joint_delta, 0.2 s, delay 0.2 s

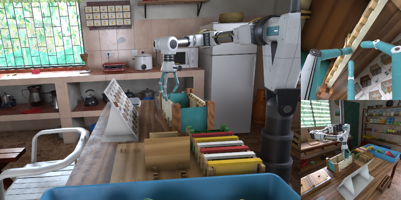R joints 84 60 -87 104 -95 87 -152, 484 -249 179, 3 1 -100, 96 28 3, 32, tips 0 -3 198, 27 16 199, -28 17 199. Torso joints 420. Base. Camera 423 960 496, 13 -96 -26, -99 -12 -4

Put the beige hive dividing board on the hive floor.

R515501509503512518501498t500481502i492495500m508494500 B500500500
